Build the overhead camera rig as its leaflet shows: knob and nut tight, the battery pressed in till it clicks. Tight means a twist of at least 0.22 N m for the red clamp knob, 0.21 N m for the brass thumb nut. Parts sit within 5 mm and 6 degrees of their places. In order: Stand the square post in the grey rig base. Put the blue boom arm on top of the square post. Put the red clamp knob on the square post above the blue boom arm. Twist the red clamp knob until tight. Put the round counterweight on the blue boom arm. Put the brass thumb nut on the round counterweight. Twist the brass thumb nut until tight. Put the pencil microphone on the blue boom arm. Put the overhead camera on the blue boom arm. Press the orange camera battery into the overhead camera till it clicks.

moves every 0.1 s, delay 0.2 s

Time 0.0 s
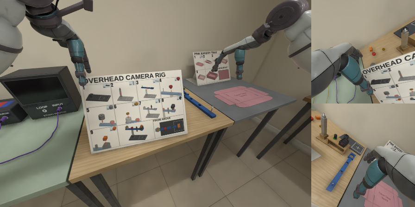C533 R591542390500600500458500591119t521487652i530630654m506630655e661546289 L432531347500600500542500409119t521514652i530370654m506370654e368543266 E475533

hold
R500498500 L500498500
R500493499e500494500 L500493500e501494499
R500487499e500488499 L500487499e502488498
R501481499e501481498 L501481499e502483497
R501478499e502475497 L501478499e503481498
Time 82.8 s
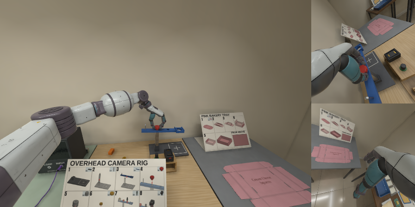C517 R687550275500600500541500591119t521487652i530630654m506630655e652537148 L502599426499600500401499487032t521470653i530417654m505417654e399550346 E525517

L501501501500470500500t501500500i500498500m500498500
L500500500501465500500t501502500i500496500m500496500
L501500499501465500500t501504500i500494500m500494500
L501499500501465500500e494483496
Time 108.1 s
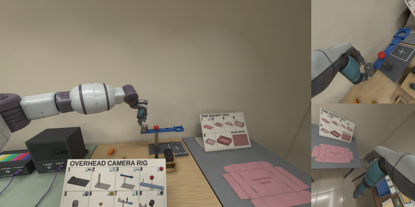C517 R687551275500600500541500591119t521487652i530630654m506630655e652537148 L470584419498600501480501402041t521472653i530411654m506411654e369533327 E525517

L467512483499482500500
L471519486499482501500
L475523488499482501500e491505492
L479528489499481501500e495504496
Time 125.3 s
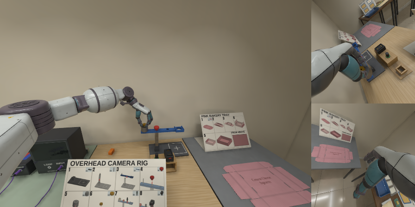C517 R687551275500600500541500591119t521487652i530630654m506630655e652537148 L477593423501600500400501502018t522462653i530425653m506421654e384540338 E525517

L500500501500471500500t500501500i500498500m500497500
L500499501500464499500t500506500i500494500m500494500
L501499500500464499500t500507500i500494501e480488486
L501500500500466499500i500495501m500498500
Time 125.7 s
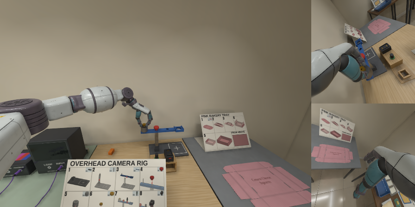C517 R687551275500600500541500591119t521487652i530630654m506630655e652537148 L477593424501600500404501472023t522464653i530423654m506419654e377538334 E525517

L502500500501468500500t500501500i500497501
L502500500501468500500i500498500
L501499501500467500500e500489498
L500500501500466500500
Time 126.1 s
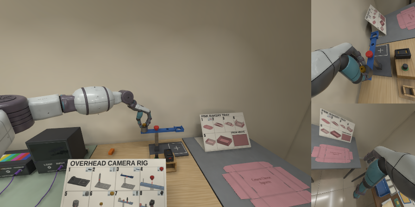C517 R687551275500600500541500591119t521487652i530630654m506630655e652537148 L478593424501600500429501429033t522469653i530417655m506415654e373533330 E525517

L500500501500464500500
L501501501500462501500
L502500501500460501500
L501500501500455501500e531488517
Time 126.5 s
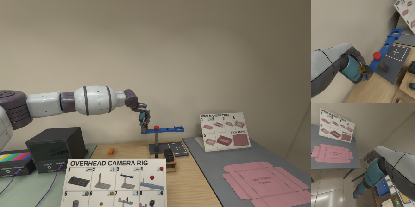C517 R687551275500600500541500591119t521487652i530630654m506630655e652537148 L478593424503600499474500403033t522469653i530416654m506415654e377530332 E525517

L500500501500450501500
L499499501499448502500e549486523
L499500501499448502500
L500500501499448502500e555494522
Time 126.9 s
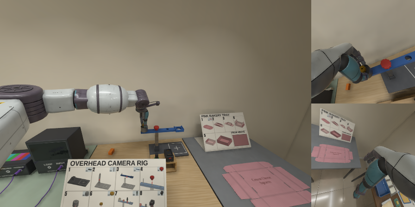C517 R687551275500600500541500591119t521487652i530630654m506630655e652536148 L478593425504600501542499409033t522469653i530416654m506416654e392525340 E525517

L499501501498447502500
L499500501498447502500e554497516
L500501500497448502500t499497500i500501500m500502500e557488512
L500500499497448501500t499494500i500505501m500505501e555486509
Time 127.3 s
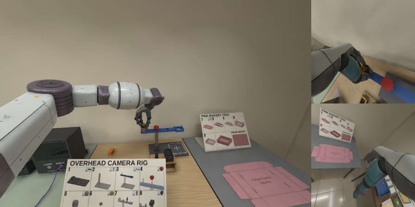C517 R687550275500600500541500591119t521487652i530630654m506630655e651536148 L477593425503600502590498456033t522469653i530416654m506416654e407524346 E525517

L500499499498453501500i500508501m500504501
L500499500499473501500t500495500i500505500m500505500e524504505
Lt500498500i500506500m500505500
L499501500499503501500t501497499i500504498m500501499
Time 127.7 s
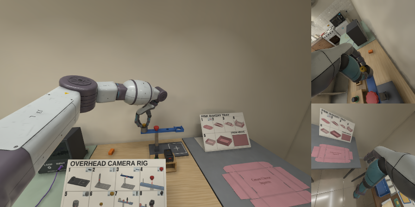C517 R687551275500600500541500591119t521487652i530630654m506630655e651537148 L477593425502600501594498534023t521464654i530421655m506420655e428522351 E525517

L500500499499511501500t501492498i499506498m500501499
L501500499500528500500t502487496i499507497m500501498
L501500500501543500500m500502499e468484490
L500500499501551500500i500508498m500503499
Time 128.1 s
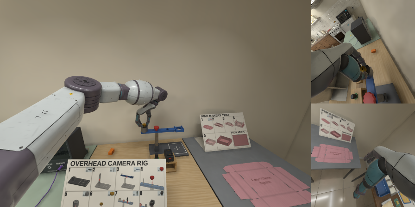C517 R687551275500600500541500591119t521487652i530630654m506630655e652537148 L477593425501600500597499524019t521463653i530424654m506423654e426520350 E525517

L500500498501552500500t500489497
L500500499501552499500
L501500499501552499500
L501500499501552499500e446505480
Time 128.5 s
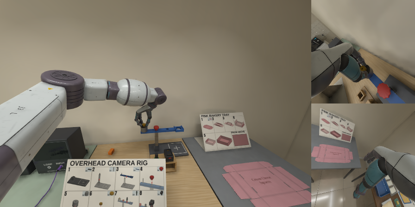C517 R687551275500600500541500591119t521487652i530630654m506630655e651537148 L478593425501600500588500452018t522462653i530424655m506423654e408516344 E525517

L500500499501552499500
L500500498501551499500e450513478
L500500498500550499500
L500500499500546498500e464515482
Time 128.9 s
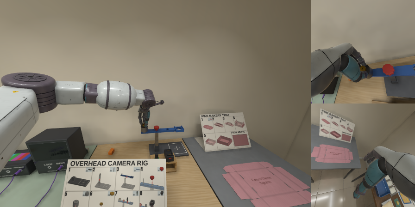C517 R687551275500600500541500591119t521487652i530630654m506630655e652537148 L478593425500600500530500405018t522462653i530424655m506423654e387520336 E525517

L500500500500541498500
L500500500501538498500
L500500499500535499500
L500500499500533499500e493509497
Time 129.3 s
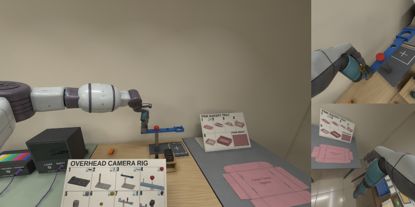C517 R687551275500600500541500591119t521487652i530630654m506630655e652537148 L478593424500600500466500406018t522462653i530424655m506423654e376526331 E525517

L501500500500533499500t499489497i500507498
L500500500500533499500e501524506
L500500500500533499500
L499501500499534499500
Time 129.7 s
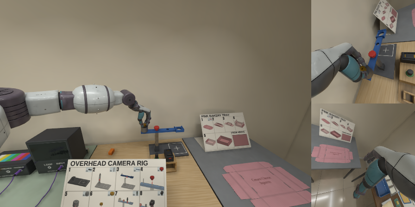C517 R687551275500600500541500591119t521487652i530630654m506630655e652537148 L478593424500600501425501434018t521462653i530424655m506423654e374532331 E525517

L500501500499537500500
L501501499500539500500
L501501499500532500500
L502500500499517500500
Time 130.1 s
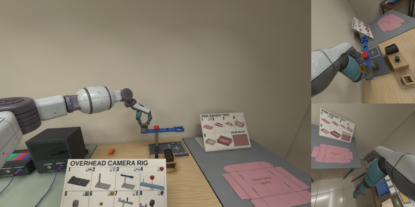C517 R687550275500600500541500591119t521487652i530630654m506630655e652536148 L478593424501600501402501480018t521462653i530424654m506423654e381539336 E525517

hold
L500501499
hold
hold
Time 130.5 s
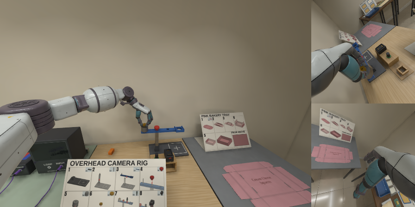C517 R687551275500600500541500591119t521487652i530630654m506630655e652536148 L478593424502600501400502502017t521462653i530424654m506423654e384541338 E525517

L501501500500501500500t500493498i500504499m500502499
Lt500498500i500501500m500501500
L500501500500497500500t500501500i500499500m500499500
L500500500500492500500
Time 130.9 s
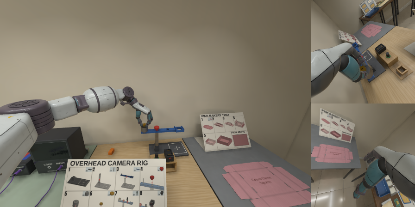C517 R687551275500600500541500591119t521487652i530630654m506630655e652537148 L478593424502600501400502503018t521462653i530424654m506423654e385541339 E525517

L500501500499480500500i500498500m500498500e484492489
L501500500499468500500t501500500i500498500m500498500
L502500500500463500500t501502499i500495500m500496500
L501500500501464500500t501505500i500491500m500495501
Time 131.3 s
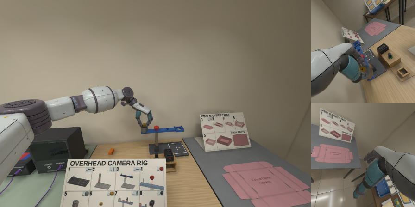C517 R687551275500600500541500591119t521487652i530630654m506630655e652537148 L478594424501600500402501481022t520465653i530423654m505422654e379538335 E525517

Re500501500 L501500500501466499500t501505500i499490501m500495501e487487489
L501500501500467499500t501502500i499494500
L501499501500466500500i499500500
L501499501501466500500t500499500i500502500m500498500
